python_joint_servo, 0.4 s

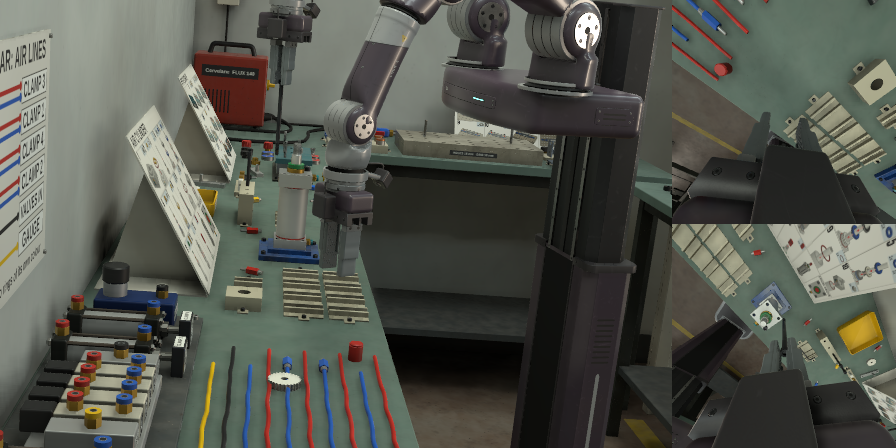R joints -6 21 25 87 0 47 -47, 477 -146 348, 0 0 -100, 79 -61 0, 12. L joints 20 56 29 70 0 25 0, 473 339 111, 0 0 -100, 34 -94 0, 39. Torso joints 925. Base. Camera 930 1868 543, -27 -93 -22, -96 26 9
right.servo_j([-0.101, 0.359, 0.443, 1.523, 0.000, 0.812, -0.817])
right.gripper.move(0.012)
left.servo_j([0.350, 0.974, 0.510, 1.228, 0.006, 0.430, -0.008])
left.gripper.move(0.039)
torso.move(0.925)
base.move(0.000, 0.000, 0.000)

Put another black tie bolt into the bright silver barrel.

right.servo_j([-0.215, 0.375, 0.463, 1.529, 0.004, 0.773, -0.974])
right.gripper.move(0.000)
